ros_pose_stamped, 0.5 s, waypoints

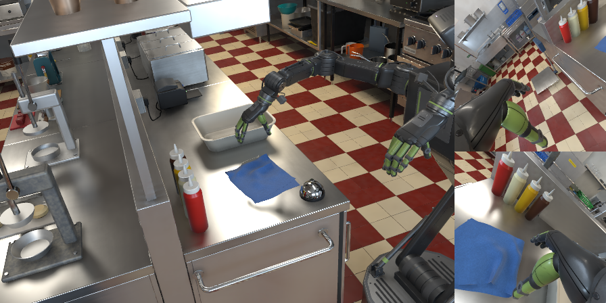R 610 -342 1047, 0 0 -100, 100 -2 0, 96, tips 16 -12 123, 21 106 124, 4 107 125, -13 106 121, -28 104 102. L 423 270 1230, 0 0 -100, -100 0 0, 96, tips 15 12 123, 21 -106 124, 4 -106 125, -13 -107 122, -28 -104 102. Camera 1050 969 1836, -20 -83 -52, -94 31 -12
right_pose: {position: {x: 0.6097, y: -0.3424, z: 1.0466}, orientation: {x: 0.714, y: 0.701, z: 0.001, w: 0.000}}
right_gripper: {position: 0.0960}
right_thumb: {thumb_x: 0.0155, thumb_y: -0.0120, thumb_z: 0.1231}
right_index: {index_x: 0.0210, index_y: 0.1059, index_z: 0.1242}
right_middle: {middle_x: 0.0040, middle_y: 0.1068, middle_z: 0.1255}
right_ring: {ring_x: -0.0126, ring_y: 0.1064, ring_z: 0.1212}
right_little: {little_x: -0.0281, little_y: 0.1044, little_z: 0.1022}
left_pose: {position: {x: 0.4231, y: 0.2704, z: 1.2301}, orientation: {x: 0.708, y: -0.707, z: -0.001, w: 0.000}}
left_gripper: {position: 0.0960}
left_thumb: {thumb_x: 0.0151, thumb_y: 0.0120, thumb_z: 0.1231}
left_index: {index_x: 0.0211, index_y: -0.1056, index_z: 0.1242}
left_middle: {middle_x: 0.0040, middle_y: -0.1062, middle_z: 0.1253}
left_ring: {ring_x: -0.0125, ring_y: -0.1069, ring_z: 0.1215}
left_little: {little_x: -0.0281, little_y: -0.1044, little_z: 0.1022}

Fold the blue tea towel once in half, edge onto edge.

right_pose: {position: {x: 0.6221, y: -0.3563, z: 1.0174}, orientation: {x: 0.693, y: 0.721, z: 0.001, w: 0.002}}
right_gripper: {position: 0.0879}
right_thumb: {thumb_x: 0.0155, thumb_y: -0.0028, thumb_z: 0.1254}
right_index: {index_x: 0.0210, index_y: 0.0998, index_z: 0.1261}
right_middle: {middle_x: 0.0041, middle_y: 0.1029, middle_z: 0.1260}
right_ring: {ring_x: -0.0125, ring_y: 0.0999, ring_z: 0.1213}
right_little: {little_x: -0.0281, little_y: 0.1004, little_z: 0.1042}
left_pose: {position: {x: 0.4224, y: 0.2705, z: 1.2303}, orientation: {x: 0.708, y: -0.707, z: -0.001, w: 0.000}}
